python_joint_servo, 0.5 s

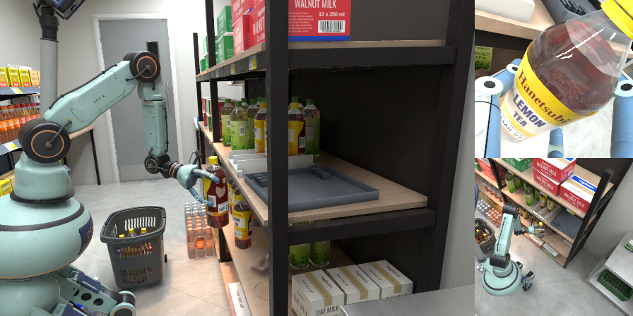R joints -25 42 130 61 -76 88, 470 15 848, 77 -56 -31, -59 -81 0, 92, tips 0 -46 154, 45 36 151, -48 33 152. Torso joints 221. Base. Camera 292 -1009 1204, 24 94 -24, 97 -26 -4
arm.servo_j([-0.438, 0.726, 2.263, 1.072, -1.319, 1.536])
arm.gripper.move(0.092)
arm.move_thumb(0.000, -0.046, 0.154)
arm.move_index(0.045, 0.036, 0.151)
arm.move_middle(-0.048, 0.033, 0.152)
torso.move(0.221)
base.move(0.000, 0.000, 0.000)

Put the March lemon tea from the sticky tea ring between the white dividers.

arm.servo_j([-0.530, 0.289, 2.369, 1.089, -1.161, 1.212])
arm.gripper.move(0.077)
arm.move_thumb(0.000, -0.017, 0.149)
arm.move_index(0.035, 0.017, 0.152)
arm.move_middle(-0.034, 0.014, 0.152)
